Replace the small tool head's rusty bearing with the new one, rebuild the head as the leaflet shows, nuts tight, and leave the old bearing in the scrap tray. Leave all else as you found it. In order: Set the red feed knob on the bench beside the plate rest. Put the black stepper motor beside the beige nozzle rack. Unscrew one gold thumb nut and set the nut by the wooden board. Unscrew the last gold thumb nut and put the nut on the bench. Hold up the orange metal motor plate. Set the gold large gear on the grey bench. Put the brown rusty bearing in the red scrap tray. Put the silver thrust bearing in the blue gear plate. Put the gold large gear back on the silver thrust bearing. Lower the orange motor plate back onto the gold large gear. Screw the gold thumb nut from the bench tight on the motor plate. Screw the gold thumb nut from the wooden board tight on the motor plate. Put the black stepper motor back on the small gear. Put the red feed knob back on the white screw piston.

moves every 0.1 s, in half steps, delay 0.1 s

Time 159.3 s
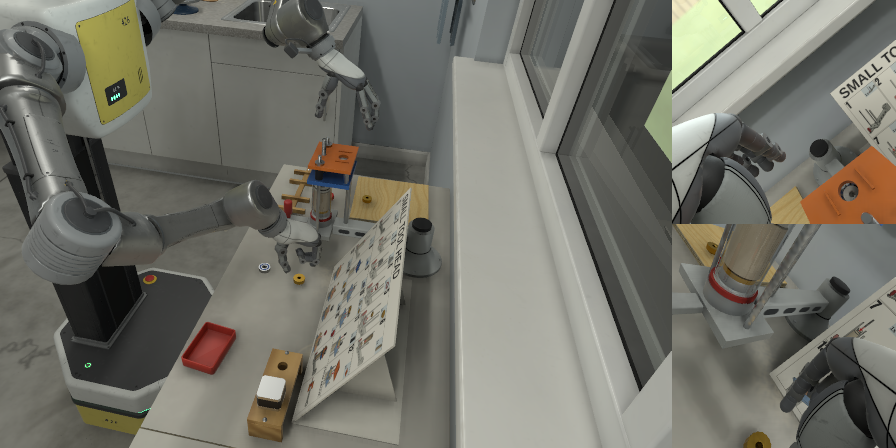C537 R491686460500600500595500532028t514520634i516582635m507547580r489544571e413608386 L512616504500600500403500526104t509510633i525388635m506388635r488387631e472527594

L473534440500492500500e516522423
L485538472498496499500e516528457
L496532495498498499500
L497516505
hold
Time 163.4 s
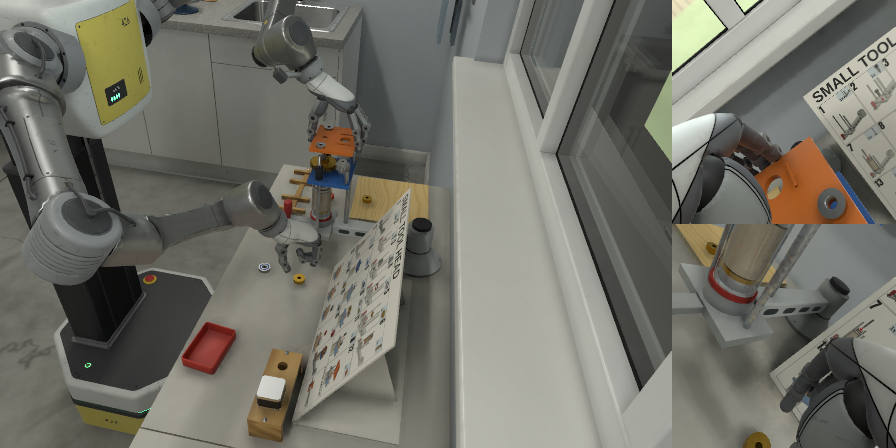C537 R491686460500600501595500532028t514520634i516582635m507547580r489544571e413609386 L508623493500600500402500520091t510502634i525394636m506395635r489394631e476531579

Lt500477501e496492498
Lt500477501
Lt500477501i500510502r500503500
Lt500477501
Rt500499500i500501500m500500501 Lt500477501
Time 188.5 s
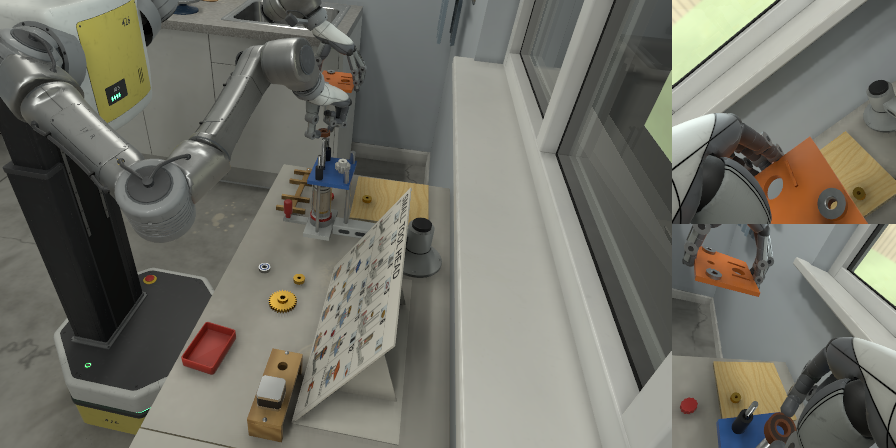C537 R502619496499599513576493564013t516529622i518570624m507548572r489545564e437605406 L509616559500600500402500520091t510502634i525394636m507396636r489395632e449532641

Lt496477500
Lt496477500
Lt496477501
Lt496477501
Lt496477501
R496498500 Lt496477500
Lt496477500
R496498498 Lt496477500
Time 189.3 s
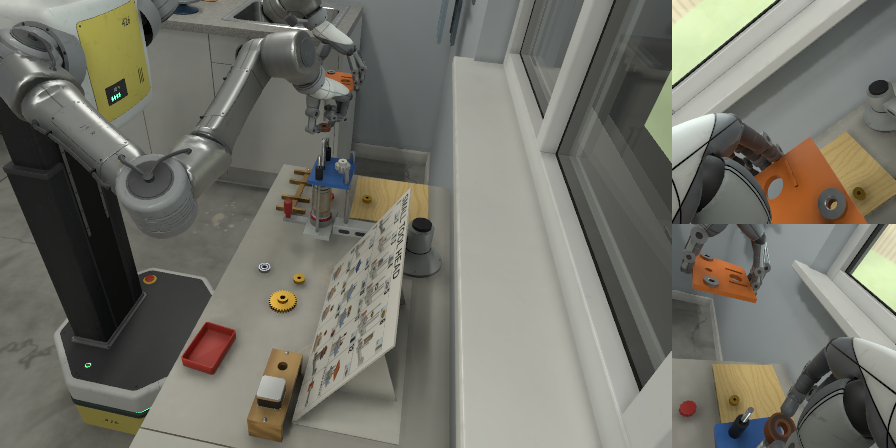C537 R502617496499599513576493564013t516529622i518570624m507548572r489545564e438604406 L509616559500600500402500520091t510502634i525394636m507396636r489395632e449532641

Lt496477501
Lt496477501
R496498498 Lt496477501
R488496484500498500500 Lt496477500
R477496467498494499500 Lt496477500
R461496441498492499500 Lt496477500
R446496422498488499500 Lt496477501
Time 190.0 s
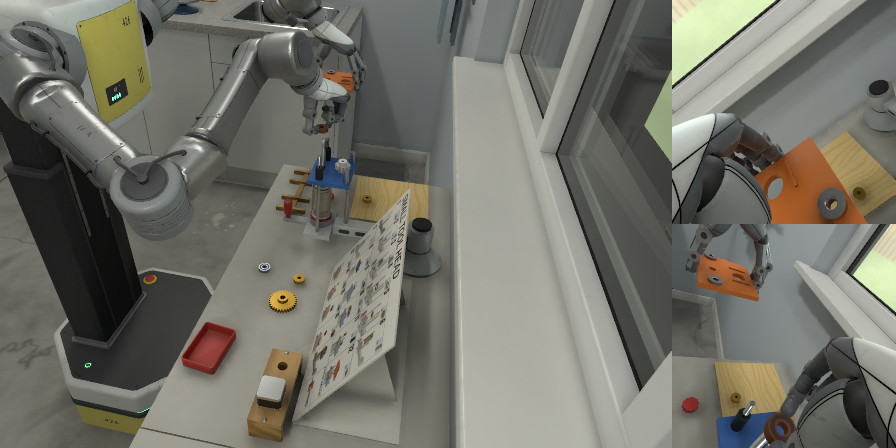C537 R500617493499599512575493566013t516529622i518570624m507548572r489545564e436603403 L509616560500600500402500520091t510502634i525394636m507396636r489395632e449532641

R441496407498486499500t500504499i500496499 Lt496477501
R438500404498486499500t500505498i500495498 Lt496477501
R438506404497486501500t500506499m500500498r500500499 Lt496477500
R439514406497486501500t500506499i501494498r500501498 Lt496477500
R439526406496484500500t500507498i501493497m500500497 Lt496477500
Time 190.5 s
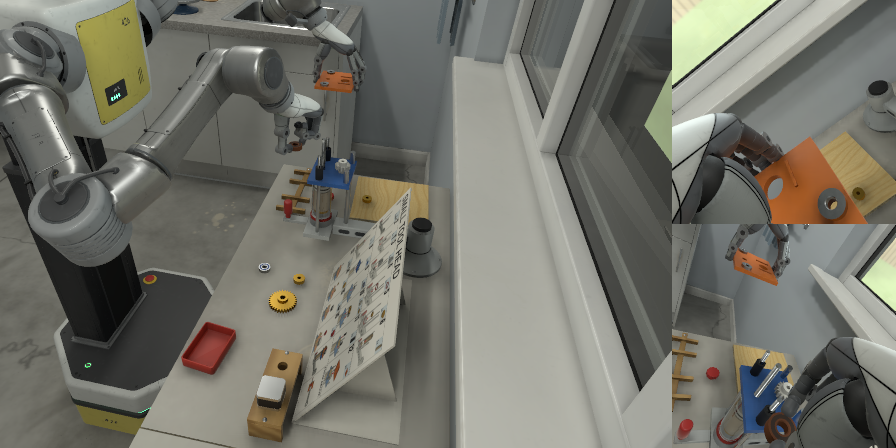C537 R486617470499599510567493574013t516530622i518569624m507548571r489545563e415601385 L509615559500600500402500520091t510502634i525394636m507396636r489395632e449532641

R440536409496484500500t500507498r500501498 Lt496477501
R444548414497484501500t500508498i501492497 Lt496477501
R447558420497486501500t500508498m500501499 Lt496477501
R452568425497486501500t500508498 Lt496477500
R453574430496486500500t500506499i501494498 Lt496477500
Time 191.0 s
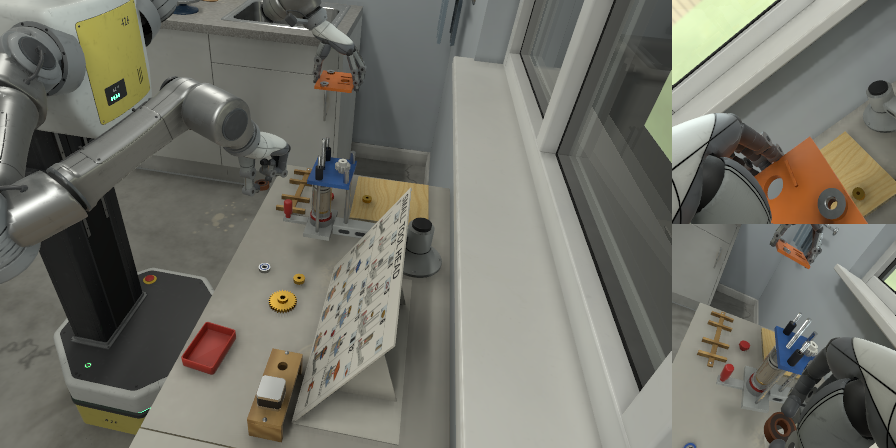C537 R472628448499600507557494582012t516530622i518569623m507548568r489547561e389599374 L509615559500600500402500520091t510502634i525394636m507396636r489395632e449532641

R454578433496486500500t500506499 Lt496477500
R454578433496486500500t499503499i500497499m500499501 Lt496477501
R454578433497486501500t500504499i501496499m500499502r500499501 Lt496477501
R454576433496486500500t500505499i501495499 Lt496477501
R456576434496486500500t500506499i501494498 Lt496477500
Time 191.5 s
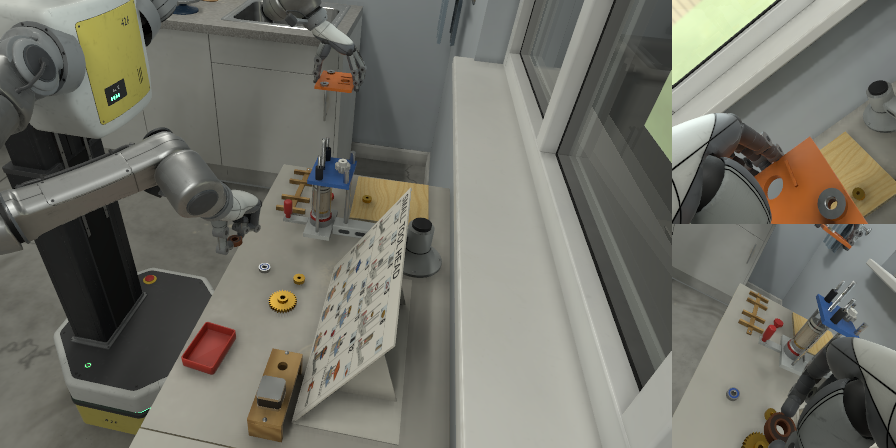C537 R460648429499600505546496589013t516530622i518570624m507548569r489546561e370600371 L509615559500600500402500520091t510502634i525394636m507396636r489395632e450532641

R456576434496486500500t500507498i501493497m500500499r500501500 Lt496477500
R459578440496486500500t500508498i501492497r500501499 Lt496477500
R465578450496488500500t500508498 Lt496477501
R473580465496488500500t499508498m500501499 Lt496477501
R483578477496488500500t499508498 Lt496477501
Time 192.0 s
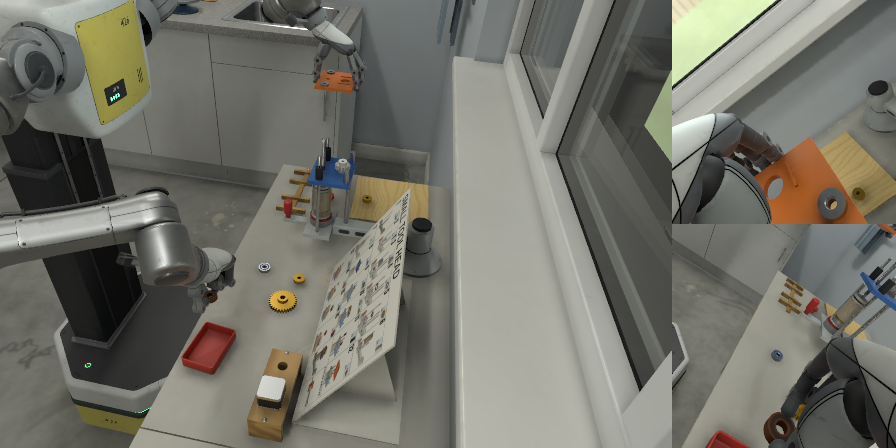C537 R450669413500600502535498594012t516530622i518569624m507548568r489547561e360603371 L509615559500600500402500520091t510502634i525394636m507396636r489395632e450532641

R490566488496490498500t499508498 Lt496477500
R495548497498494499500t499508498 Lt496477500
R497526501t499508498 Lt496477500
Rt499506499i501493498 Lt496477501
Rt499504499i501496499 Lt496477501
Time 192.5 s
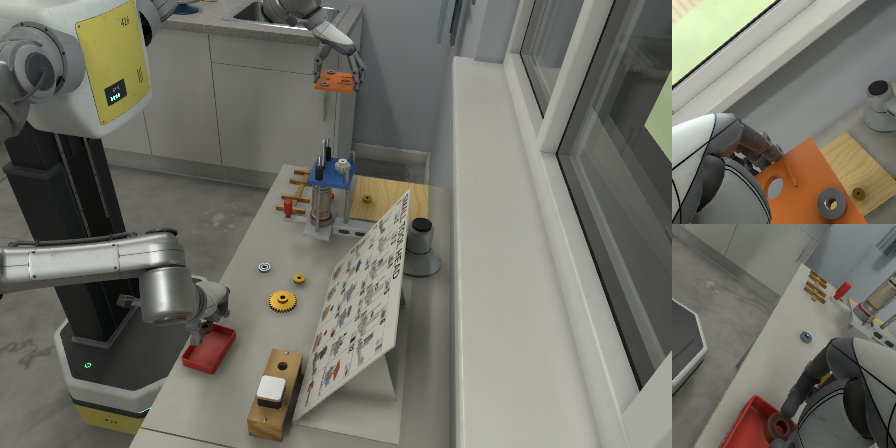C537 R448685410500600501528499596013t516530622i518569624m507549568r489547561e360611373 L509616559500600500402500520091t510502634i525394636m507396636r489395632e450532641

R499496502498500499500t499503499i501497499m500499502r500499501 Lt496477501
Rt499503499m500499503r500499502 Lt496477500
Rt499504499 Lt496477500
R500510500t499504499m500500502r500499502 Lt496477500
R500524500500502500500t499504499 Lt496477501
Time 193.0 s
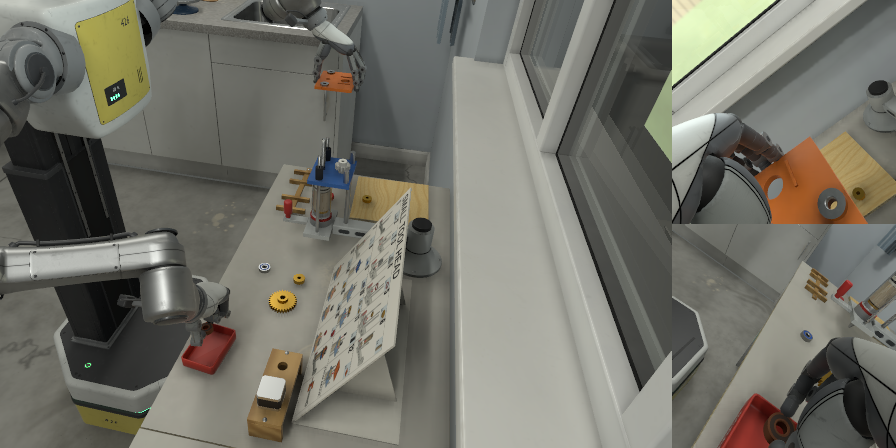C537 R448685410500600500528500596013t516530622i518570624m507548570r489546562e361611373 L509615559500600500402500520091t510502634i525394636m507396636r489395632e450532641

R500536500500504500500t499504499 Lt496477501
R500542500500504500500t499504499r500500501 Lt496477501
R500540500498504499500t499504499m500499501 Lt496477500
R499532502t499503500 Lt496477500
R497518501498502499500t500501500i500499500m499500500 Lt496477500
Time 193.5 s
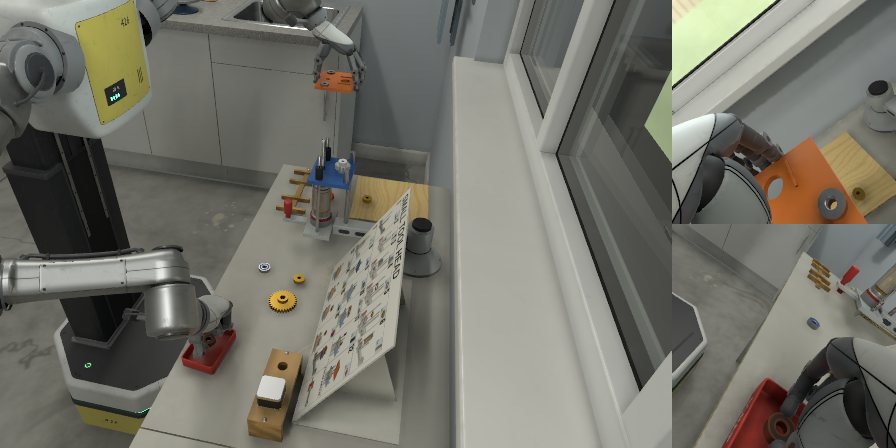C537 R448694409500600500530500595013t516530622i518570624m507548572r489545564e361617375 L509615559500600500402500520091t510502634i525394636m507396636r489395632e450532641

R497506501t500500499i500501500m500501499r500500499 Lt496477501
Rt500499500 Lt496477501
R499498502t500499500i500501500 Lt496477501
Rt500498500i500501500 Lt496477500r501504500
Rt500497500i500503500 Lt496477500
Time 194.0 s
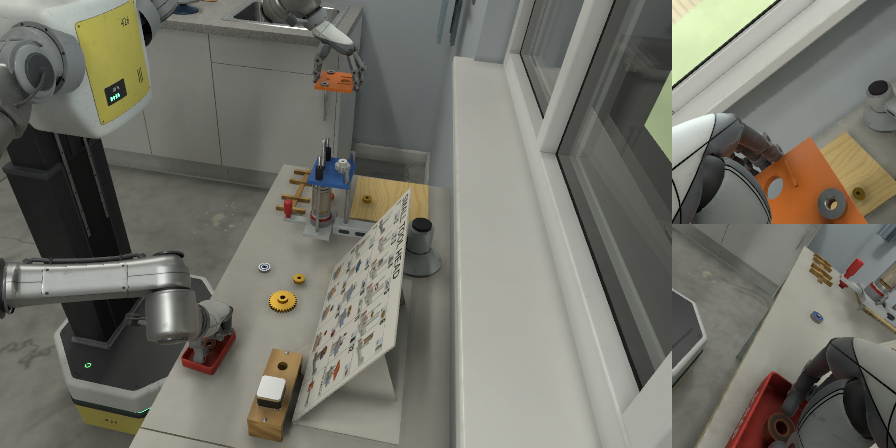C537 R448697409500600500531500595014t516529622i518570624m507548571r489545563e361619376 L509615559500600500402500520091t510502634i525394636m507396636r489395632e450532641

Lt496477500
Ri499504500 Lt496477501r500505501
Rt499497500 Lt496477501
Ri499504500 Lt496477501
R499490502t500496500i500504501 Lt496477500
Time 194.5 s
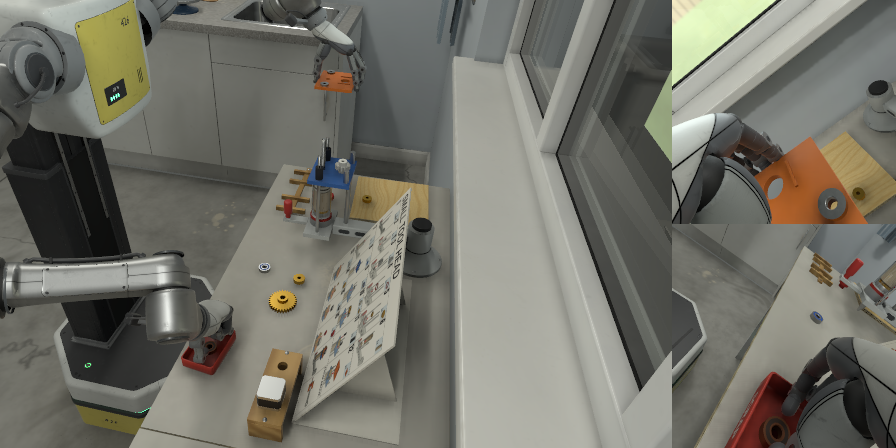C537 R448696409500600500531500595016t516528622i518571623m507548571r489545563e361618376 L509615559500600500402500520091t510502634i525394636m507396636r489394631e450532641

R497478501 Lt496477500
R497464501t500499500m500500501r500500501 Lt496477500
R497456501t500502500m500499505r500499504 Lt496477501
R499458502t500503500i499499499m500499506r500499506 Lt496477501
R499468502m500499506r500499506 Lt496477501
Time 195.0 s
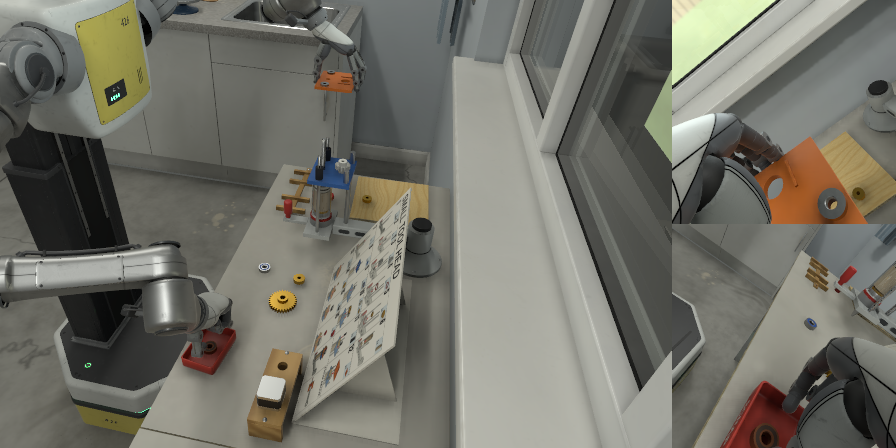C537 R448690409500600500531500595020t516525622i518575624m507548573r489544565e360615375 L509615559500600500402500520091t510502634i525394636m507396636r489394631e450532641

R499482502 Lt496477500
Rm499500503r500500502 Lt496477500
Lt496477500
Rm500500501 Lt496477501
Lt496477501
Lt496477501
Lt496477500
R499496502 Lt496477500
Lt496477500
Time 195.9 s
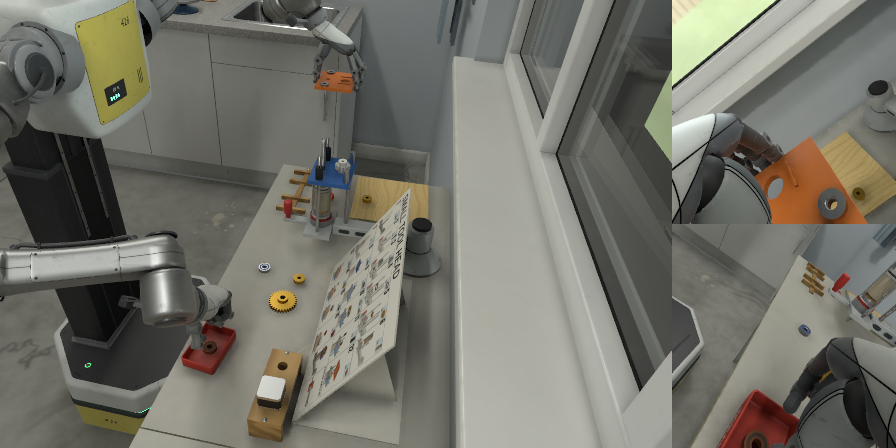C537 R448686409500600500531500595017t516527622i517574624m507547580r489544571e360612374 L509615559500600500402500520091t510502634i525394636m507396636r489394631e450532641

R499498502 Lt496477501
Lt496477501
Lt496477501
R498490504500502500500t500497500i500503500 Lt496477500
R502474510502506501500t499496500i499504500 Lt496477500
R507464526504512502500 Lt497477500
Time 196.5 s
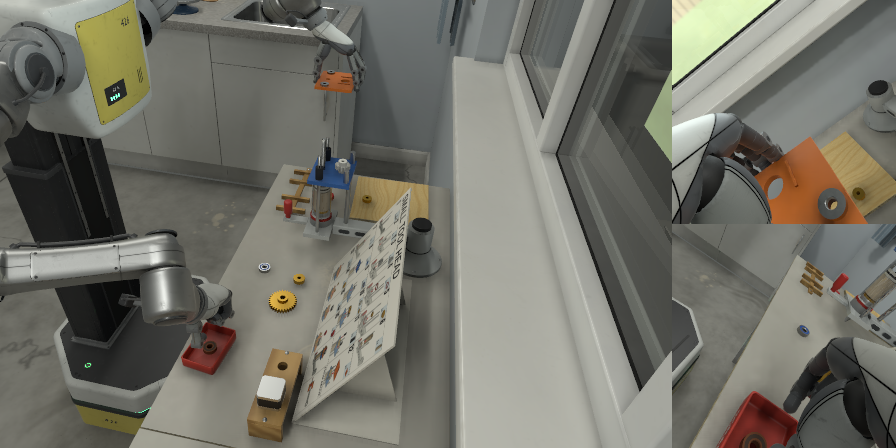C537 R449685410500600500532500595019t516526622i517576624m507547580r489544571e360612374 L509615559500600500402500520091t510502634i525394636m507396636r489394631e450532641

R517470557504518502500 Lt497477501
R527480585504522502500 Lt497477501
R532490601504522500500 Lt497477501
R534496606504522500500 Lt497477501
R534498606506524501500 Lt497477500
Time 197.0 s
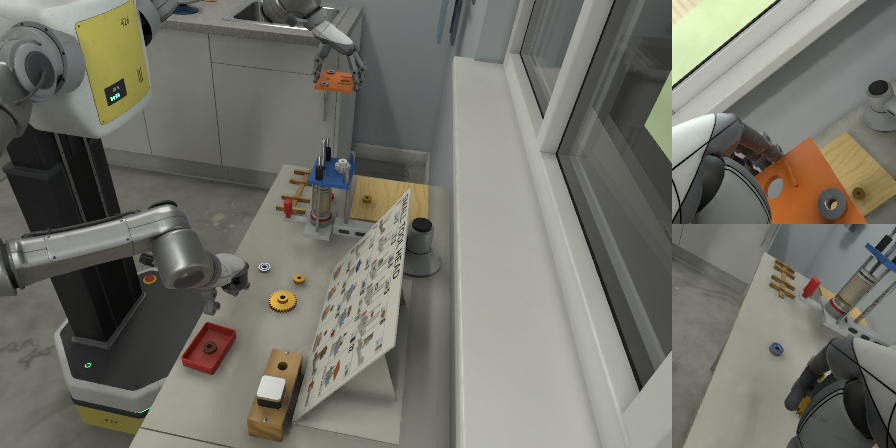C537 R455680428498600503548498588023t515524622i517578624m507547580r489544571e364615375 L509616559500600500402500520091t510502634i525394636m507396636r489394631e450532641

R534498606506524501500 Lt497477500
R533498608505522498500 Lt497477500
R531500607505522498500 Lt497477501r499504501
R532502605504524500500 Lt497477501
R530514597504524500500 Lt497477501
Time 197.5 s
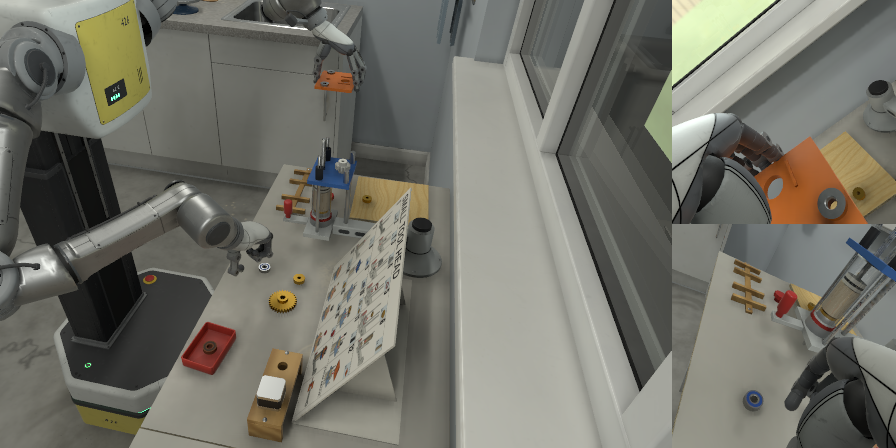C537 R464680455498600508565495576023t515524622i517578624m507547580r489544571e374633384 L509615559500600500402500520091t510502634i525394636m507396636r489394632e450532641

R523536576504524500500 Lt497477501r500504500
R516552551504522500500 Lt497477501
R506552528503516499500 Lt497477501
R499540511501510498500 Lt497477500r500505501
R497520501 Lt497477500
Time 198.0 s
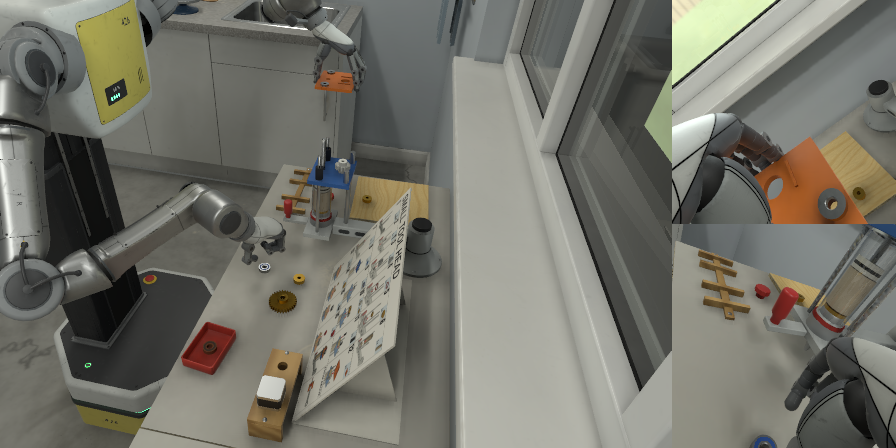C537 R469690470498599512578493563023t515524622i517578624m507547580r489544571e378650399 L509616559500600500402500520091t510502634i525394636m507396636r488394631e450532641

R498508499500502500500 Lt497477500
R498500499 Lt497477501r500504500
Lt497477501
R496504498 Lt497477501
R497520496 Lt497477501r500505501
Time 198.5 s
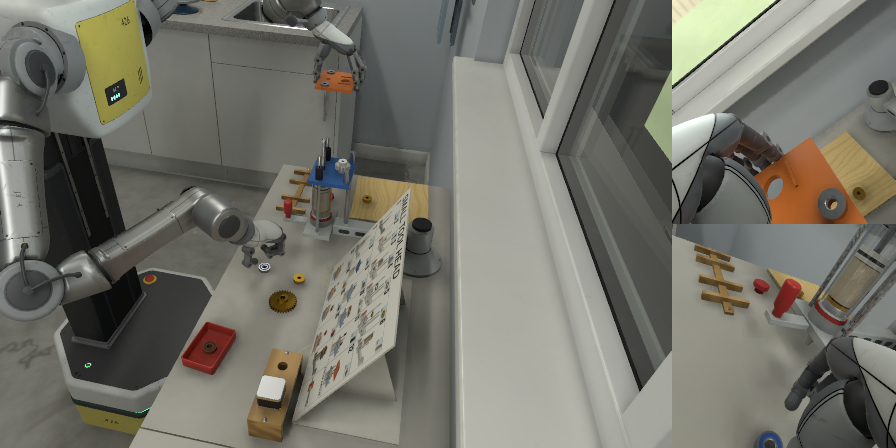C537 R469692470499599512578493562023t515524622i517578624m507547580r489544571e377652401 L509616559500600500402500520091t510502634i525394636m507396636r488394631e450532641

R496534495 Lt497477500
R497538496 Lt497477500
R498530499 Lt497477500
R498516499 Lt496477501
Lt496477501
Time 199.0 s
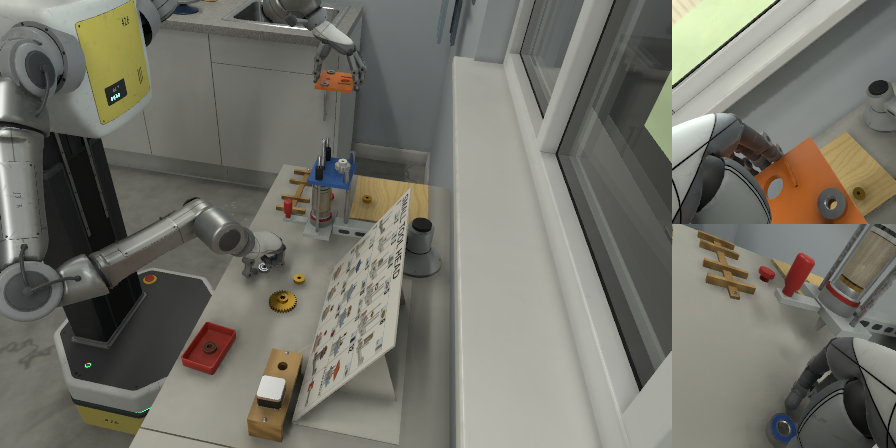C537 R469700470498599512578494562023t515523622i517578624m507547580r489544571e375654402 L509616559500600500402500520091t510502634i525394636m507396636r488394632e450532641

Lt496477501
Lt496477500r501504500
Rt500499501 Lt496477500
Lt496477500
Lt496477501r500505501
Lt496477501
R498502499 Lt496477501
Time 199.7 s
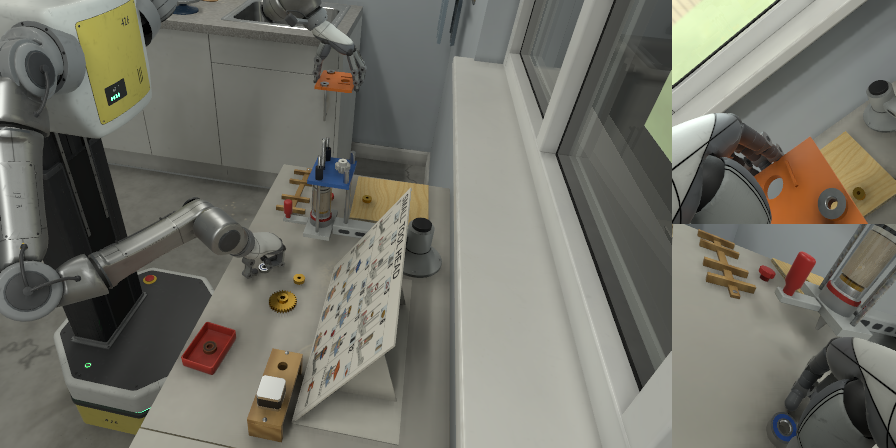C537 R469700470499599512578494562023t515524622i517578624m507547580r489544571e375654403 L509616559500600500402500520091t510502634i525394636m507396636r489394631e450532641

Rt500500501i500499500 Lt497477500
Rt501504500i501495500 Lt497477500
Rt501505500 Lt497477500
R499502502501500498500i501495500 Lt497477501
R499500502t500504500i500495500 Lt497477501
Rt500504501i500495500 Lt497477501
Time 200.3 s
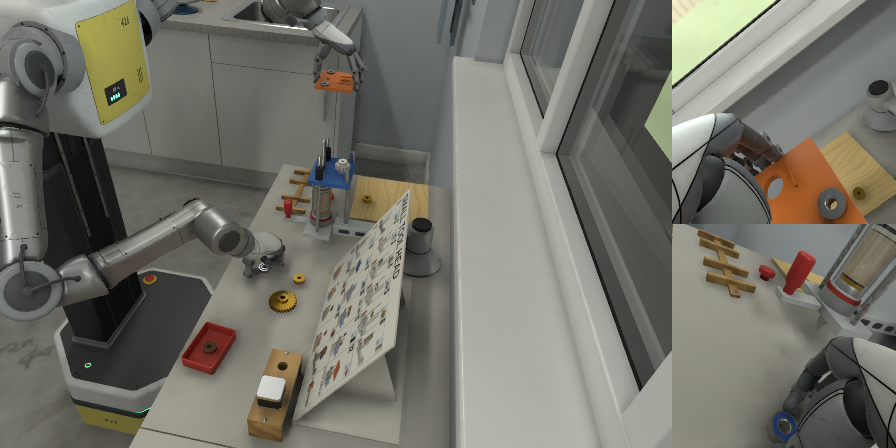C537 R469700470499599512578493562016t516528622i518573624m507547580r489544571e375654403 L509616559500600500402500520091t510502634i525394636m507396636r489394632e450532641

Ri500495500 Lt497477501
Rt500501500i500499499 Lt497477500
Rt500503499i501496498m500500499r500500499 Lt497477500
Rt500506498i501493497m500500496r500500497 Lt497477500
Rt500507498 Lt497477501
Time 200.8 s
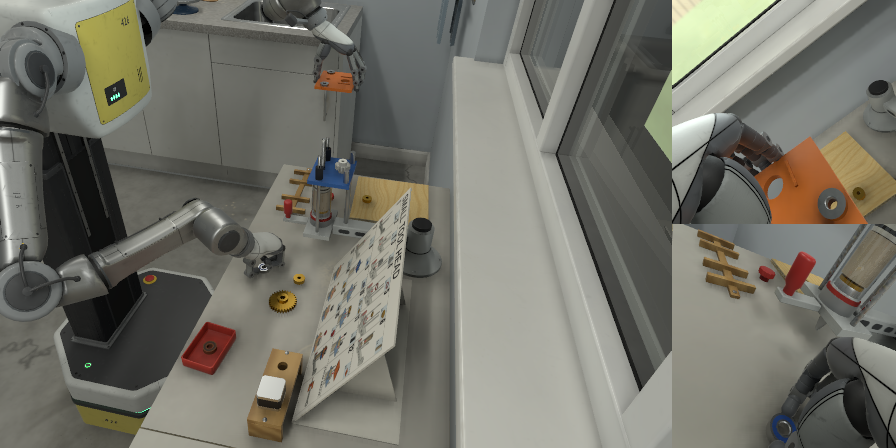C537 R469700470499599512578493562013t516529622i518570624m507547580r489544571e375654403 L509616559500600500402500520091t510502634i525394636m507396636r489394632e450532641

Rt500508499i501493498m500500496r500500497 Lt497477501
R497502501t500508499m500500497r500500497 Lt497477501
Rt500507499m500500497r500500497 Lt497477501
Rt500507498i501492497m500500497r500500497 Lt497477500
Lt497477500
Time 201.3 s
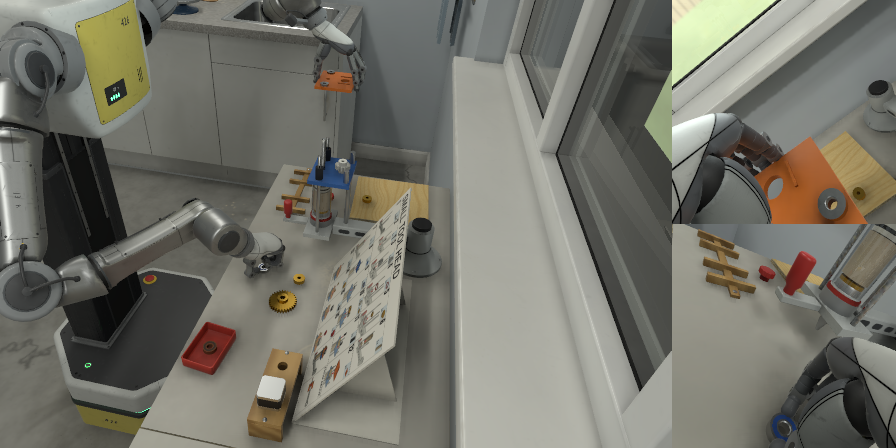C537 R469700470499599512578493562011t516531622i518569624m507547573r489544565e375654403 L509615559500600500402500520091t510502634i525394636m507396636r489394632e450532641

Rt500507499m500500497r500501497 Lt497477500
Lt497477501
Rt500507499m500501497r500501498 Lt497477501
Lt497477501
Rt500507499m500501498r500501498 Lt497477501
R498500499 Lt497477501
R498484499 Lt497477500i500509501
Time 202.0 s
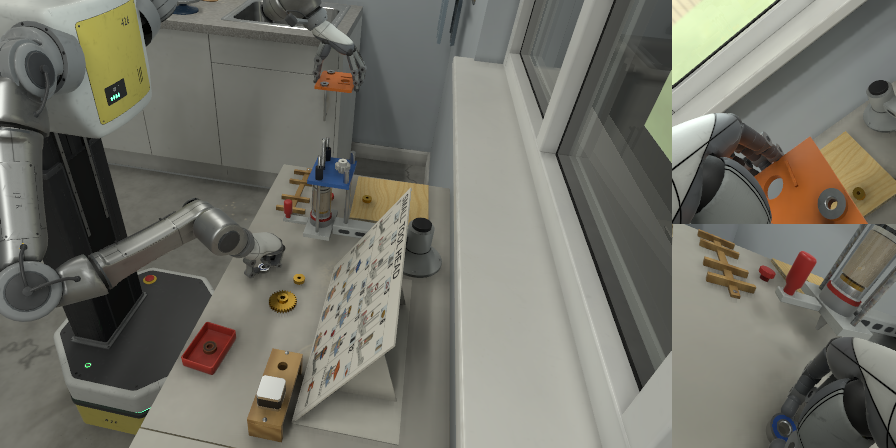C537 R469700470499599512578493562012t516531621i518569623m507548568r489545561e375654403 L509616559500600500402500520091t510502634i525394636m507396636r489394632e450532641

R498464499 Lt497477500
R500432500 Lt497477500
R500408500 Lt497477501
R505392498500498500500 Lt497477501
R511388497 Lt497477501
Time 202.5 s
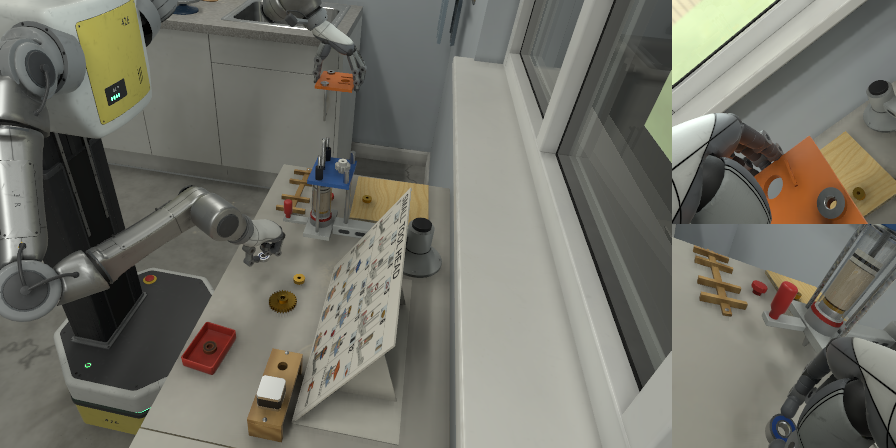C537 R469688470499599512578493562012t516530622i518568623m507548568r489546560e377650399 L509616559500600500402500520090t510501634i526394636m507396636r489394632e450532641

R517388493 Lt497477501r500504501
R522388493 Lt497477501
R524388493 Lt497477501
R525388491 Lt497477500
R525388491502498501500e562442485 Lt497477500r500504500
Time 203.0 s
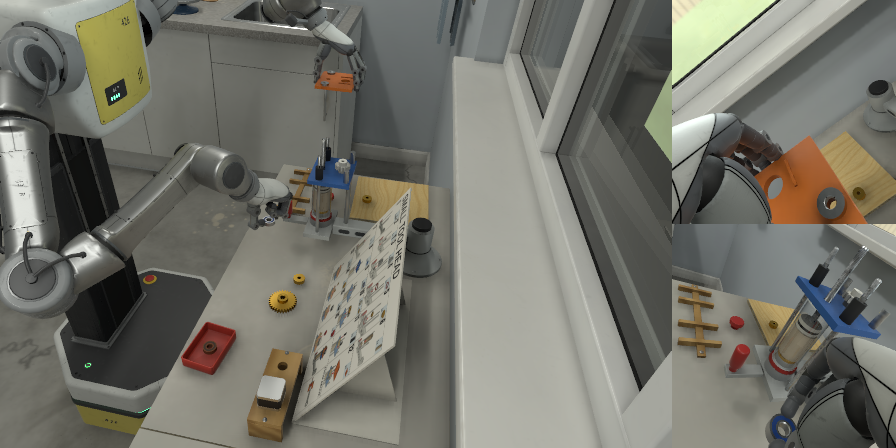C537 R474659468500599512578493562012t516531622i518568623m507548568r489546560e391638392 L509616559500600500402500520090t510501634i526394636m507395636r489394632e450532641

R524388493 Lt497477500
R528392499500498500500 Lt497478501
R534394509 Lt497478501r500505501
R543406530 Lt497478501
R551422552 Lt497477501
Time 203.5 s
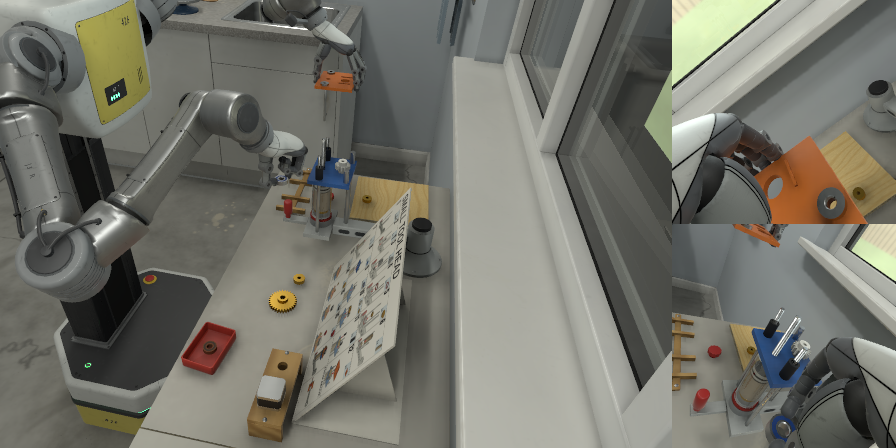C537 R482631467499599512577493563012t516531622i518568623m507548568r489546560e407622389 L509615559500600500402500520090t510501634i526394636m507395636r489394631e450532641

R555450575500498500500 Lt497477500r500504500
R557474589 Lt497477500
R554488590t500508498i501494498r500501500 Lt497477500
R549494587 Lt497478501r500505501
R537504567501500498500 Lt497478501
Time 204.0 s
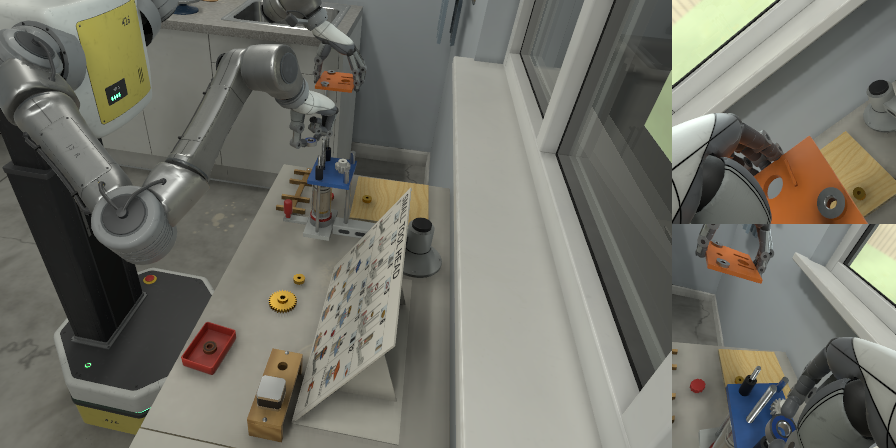C537 R496619486498599512577494564012t516531622i518568623m507548568r489546560e431614403 L509616559500600500402500520090t510501634i526394636m507395636r489394631e450532641

R521514541 Lt497478501
R508514515 Lt497477501
Lt497477501
R496500498 Lt497477500
Lt497477500i499509502
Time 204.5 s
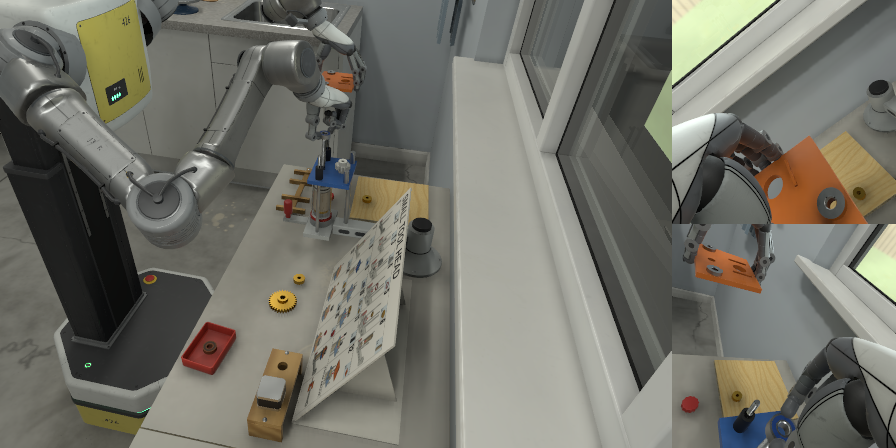C537 R502622496498599512577494564011t516531622i518569624m507548568r489547560e437615411 L509616559500600500402500520090t510501634i526394636m507395636r489394632e449532641

Lt497477500
Lt497478501
Lt497478501
Lt497478501
R497498496 Lt497477501
Lt497477501r500504500
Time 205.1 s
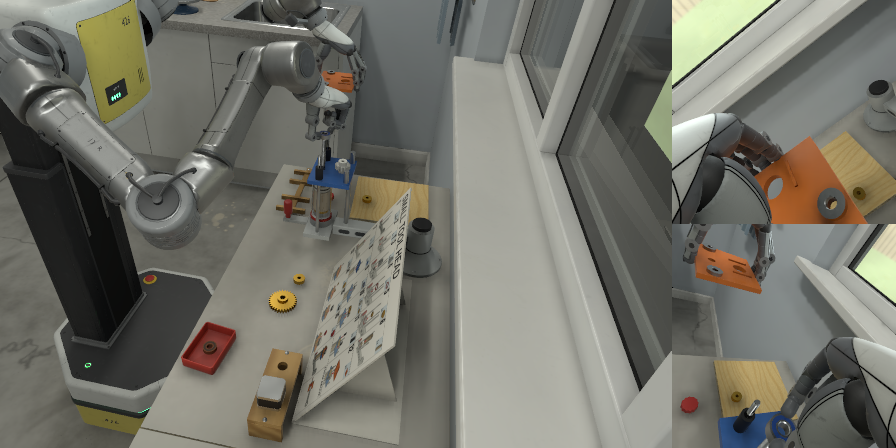C537 R502622496498599512577493564011t516531622i518569624m507548568r489547560e437615411 L509616559500600500402500520091t510502634i525394636m507395636r489394632e449532641

R496498498 Lt497477501
Lt497477501
R496500500 Lt497477501r500505501
R498502499 Lt497477501
R500506500 Lt497478500
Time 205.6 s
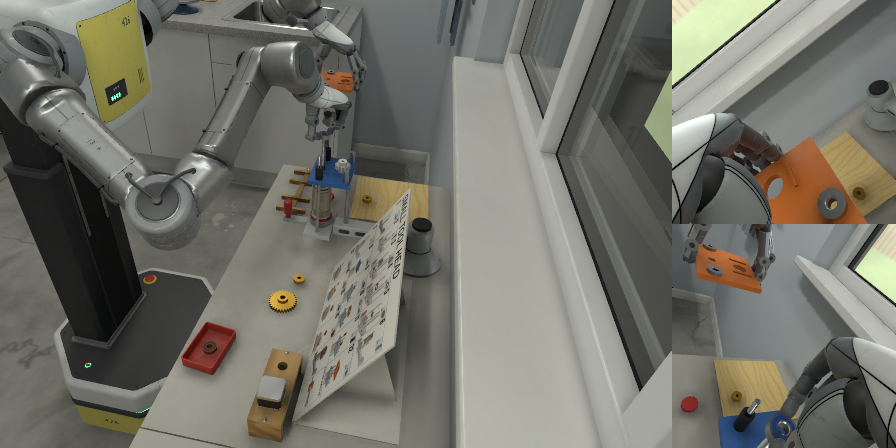C537 R502622496498599512577493564011t516531622i518569624m507548568r489547560e437615411 L509616559500600500402500520091t510501634i525394636m507395636r489394631e449532641

R498508499 Lt497477500
R497508501 Lt497477501
R496506500 Lt497478501
R496506498500498500500 Lt497478501
Lt497477501
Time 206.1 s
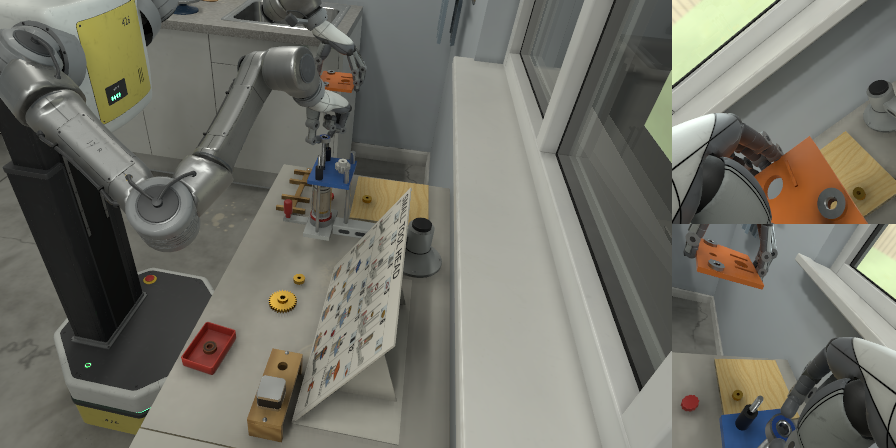C537 R502624496498599512576493564011t516531622i518569624m507548568r489547560e436617411 L509616559500600500402500520091t510502634i525394636m507395636r489394632e449532641

Lt497477501
Lt497477501
Lt497477501
R497502501 Lt497477501
R497514501 Lt497477500
R496528498 Lt497477500
R496536498 Lt497477500
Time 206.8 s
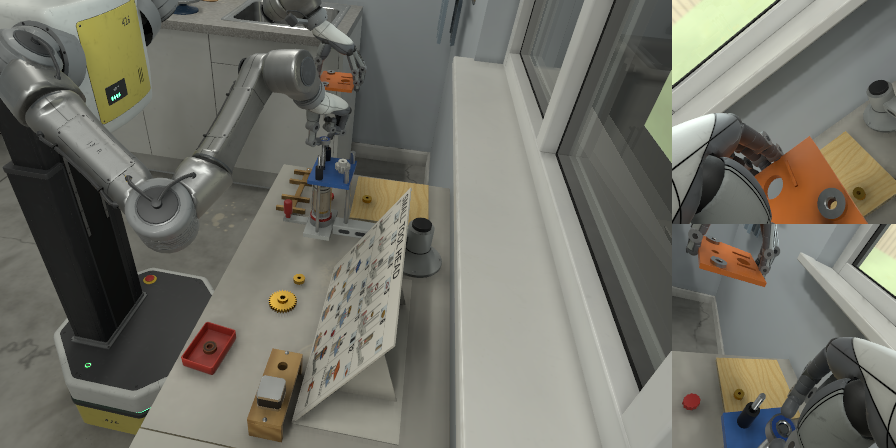C537 R502626496498599512576493565011t516531622i518569624m507548568r489547560e436618411 L509616559500600500402500520091t510502634i525394636m507395636r489394632e449532641

R496538498 Lt497478501
R498538499 Lt497478501
R498536499 Lt497478501
R496538498 Lt497477501
R496534498 Lt497477501
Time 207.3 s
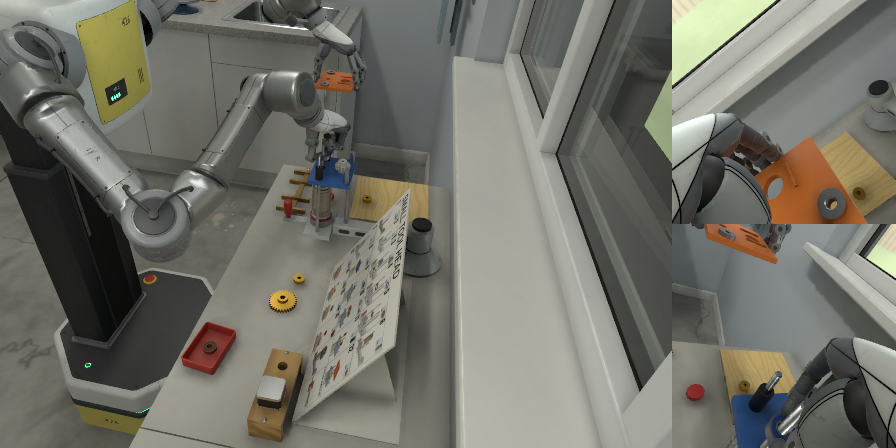C537 R502636496498599512576493565011t516531622i518569624m507548568r489547560e433624411 L509616559500600500402500520091t510502634i525394636m507395636r489394632e449532641

R498526499 Lt497477501
R498518499t500504499i501496499 Lt497477501
Rt500501500i500499500 Lt497477501
Rt500499500i500501500 Lt497477501
Lt497477501
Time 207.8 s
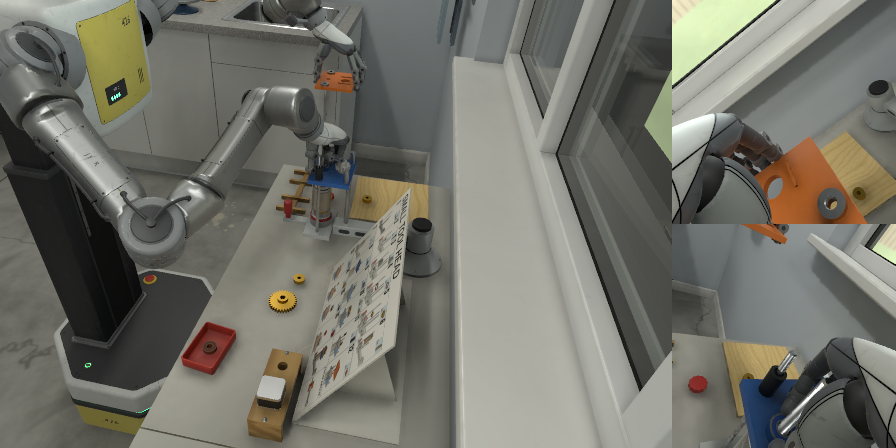C537 R502642496498599512576493565012t516530622i518569624m507548568r489547560e430627412 L509616559500600500402500520091t510502634i525394636m507395636r489394632e449532641

Rt500499500i500501500 Lt497477500
Rt500499500i500501500 Lt497477500
Rt499496500i499504500 Lt497478500
Rt499492499i499508499m500499505r500498504 Lt497478501
Rt499491499m500499506r500497507 Lt497478501
Rt499494500i500504500m500501508r500498508 Lt497478501
Rt500500501m500500507r500499506 Lt497477501i500509502
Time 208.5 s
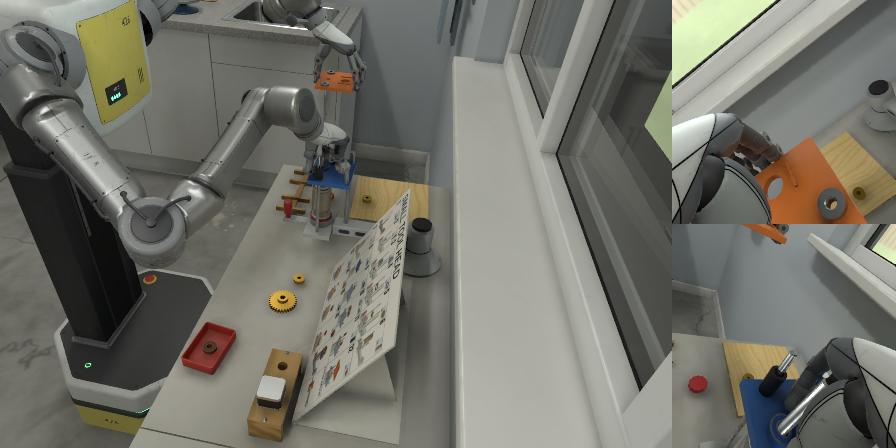C537 R502642496498599512576493565026t515521621i517578623m507547573r489544565e430627412 L509616559500600500402500520091t510502634i525394636m507395636r489394632e450532641

Rt500503501m500500506r500500504 Lt497477501
R496494498 Lt497477501
R496480498r500500502 Lt497478501r500504501
R498462499t500501500 Lt497477501
R498448499 Lt497477501
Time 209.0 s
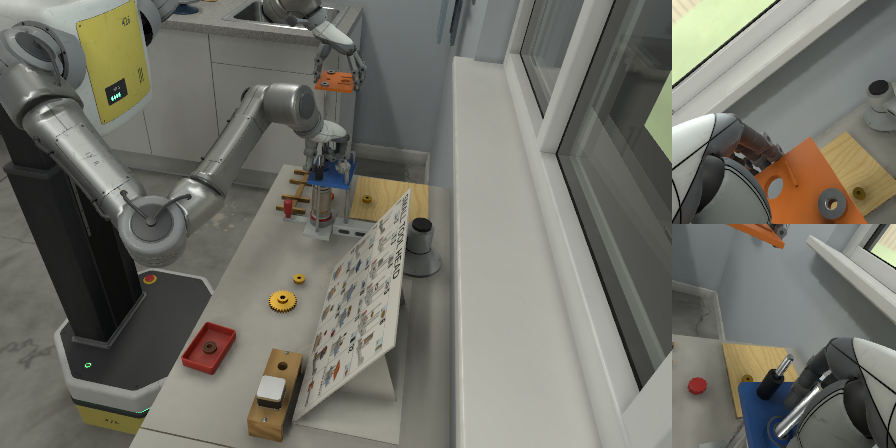C537 R502640496498599513576493565024t515523622i517579624m507547580r489544571e431626412 L509616559500600500402500520091t510502634i526394636m507395636r489394632e450532641

R498442499e520474504 Lt497478500r500503500
R496438498 Lt497478500
R496438498 Lt497478501
R498438499 Lt497478501i499510502r500505501
R498444499 Lt497478501
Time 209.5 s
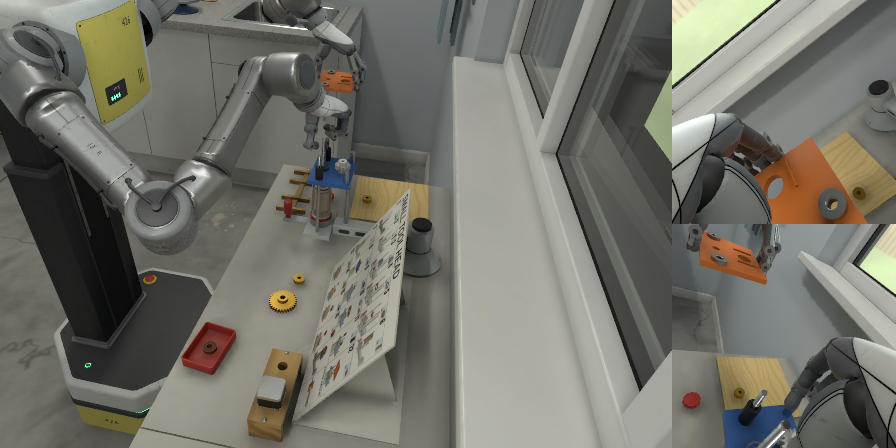C537 R502625496498599512576493565024t515523622i517579624m507547580r489544572e436619412 L509616559500600500402500520091t510502634i526393636m507395636r489394631e449532641

R498454499 Lt498478501
R496468498 Lt498477501r500504500
R496484498 Lt498477501
Lt498477501
Lt498477501r500505501
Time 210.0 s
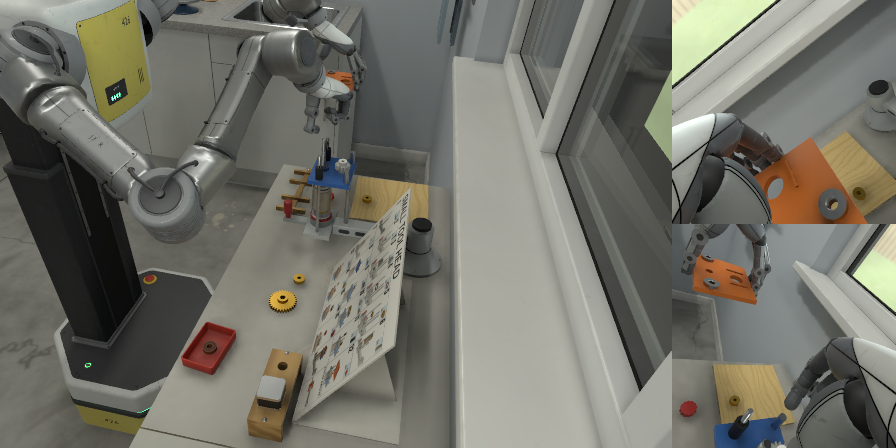C537 R502617496498599512576493565024t515523622i517579624m507547580r489544572e439613412 L509616559500600500402500520091t510502634i525394636m507395636r489394631e449532641

Lt498477501
Lt498477501
Rt499496505i500506506m499500509 Lt498477500r500504501
Rt497485511i502519512m498505530 Lt498477500
Rt495473511i503524511m498533549 Lt498477501
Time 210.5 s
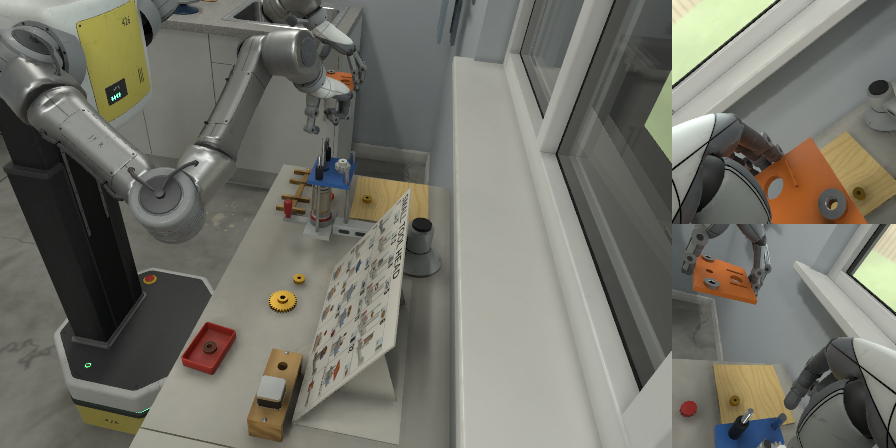C537 R502617496498599512576493565028t514521626i517583628m507547586r489544572e439613412 L509616559500600500402500520091t510502634i525393636m507395636r489394632e449532641

Rt495474505i507524503m497558543 Lt498478501r500504500
Ri507514499m502556522 Lt498478501r500503500
Rt499491498m504531504 Lt498477501
Rm503513500 Lt498477501r500504501
Rm501505500 Lt498477501
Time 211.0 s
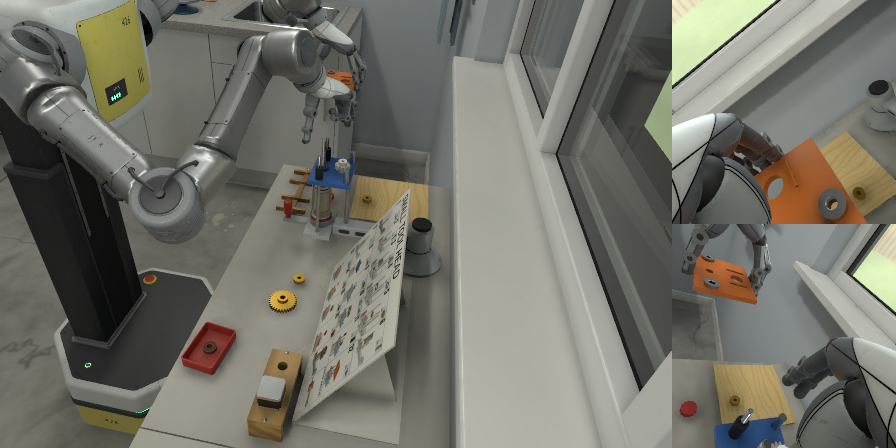C537 R502617496498599512576493565103t509491633i525612635m506608635r489544572e439613412 L509616559500600500402500520091t510502634i525393636m507395636r489394631e449532641

Lt498478501
R495498493t501505501i500496501m500496500 Lt498477501
R489496474t501509501i500493501m500492500 Lt498477501
R482496449498502499500t502511501i500490500m500489500 Lt498477501
R473496422t502510500i500490500m500489500 Lt498477501
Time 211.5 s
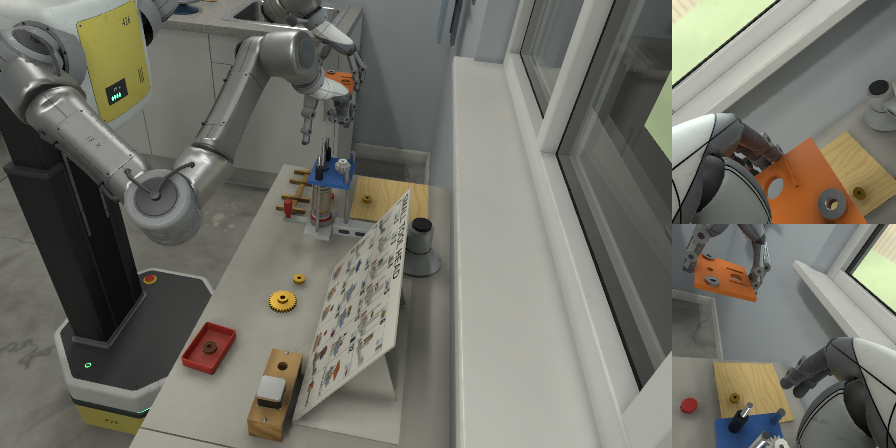C537 R501617493498599512576493565093t510497634i525606636m507606635r489544572e438613410 L509616560500600500402500520091t510502634i525394636m507395636r489394632e449532641

R467498403498500499500t502510500i500490500m500489500 Lt498477501
R465500395496500498500t501503500i500496500m500495500 Lt498477501
R465508395496502500500t501503500i500497500m500497500 Lt498477501
R465524400496502500500t500501500i500501500 Lt498477501
R466542407t500506500i500499500m500497500r500500498 Lt498477501
